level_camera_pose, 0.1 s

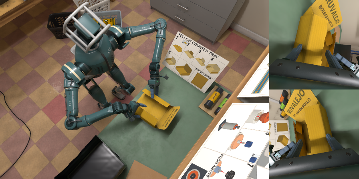R 0 1135 373, 70 71 12, -48 58 -65, 80. L 99 1152 499, 0 62 -78, -44 -70 -56, 80. Base. Camera 2038, -4 90 43, 100 4 0
R500784343570571512452558435080 L525788375500562422456430444080 B500500500

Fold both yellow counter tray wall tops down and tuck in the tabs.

R498785339562578512448551431080 L527789376500573432452440436080
